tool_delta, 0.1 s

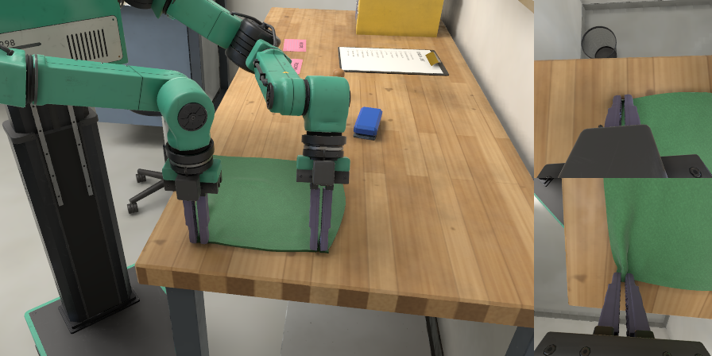R -108 516 613, 1 100 0, 99 -1 -11, 6. L 86 514 594, -3 90 -44, -100 0 7, 4. Camera 531, 0 55 84, 100 -1 0

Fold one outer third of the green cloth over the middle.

R503501489500500500498 L501501489499507500502
